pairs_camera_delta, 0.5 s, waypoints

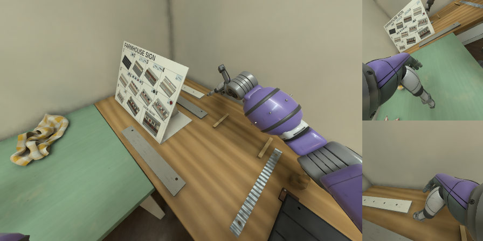R 166 -148 601, -48 14 87, 72 -51 48, 44, tips 15 6 124, 15 88 125, 6 43 74, -10 40 66. L -458 197 211, 0 69 73, -50 63 -59, 96, tips 15 12 123, 21 -106 124, 4 -106 125, -13 -107 122. Base. Head 0 47. Camera 397, 0 -69 -73

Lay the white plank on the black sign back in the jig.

R: position x=-60 y=-42 z=+59 rotation rx=-9.3 ry=+5.1 rz=-8.7 grip=-1 thumb thumb_x=+0 thumb_y=+0 thumb_z=+0 index index_x=+0 index_y=+0 index_z=+0 middle middle_x=+0 middle_y=+0 middle_z=+0 ring ring_x=+0 ring_y=+0 ring_z=+0 | L: position x=-1 y=+0 z=+1 rotation rx=+0.0 ry=+0.0 rz=+0.0 | base forward=+0 left=+0 turn_left=+0.0 | head pan=+0.0 tilt=+0.1
